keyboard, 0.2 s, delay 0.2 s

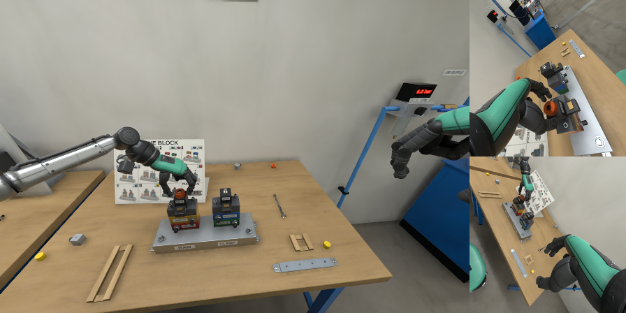R 298 156 192, 1 100 -1, -60 1 80, 54, tips 15 13 124, 24 81 125, 6 81 125, -10 40 66, -21 39 60. L -179 380 402, 1 100 -1, -96 0 -27, 44, tips 15 -17 124, 24 -77 126, 6 -76 125, -10 -40 66, -21 -39 59. Base. Camera 600, 0 52 85, 100 -1 0

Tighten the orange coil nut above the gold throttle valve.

L> q19
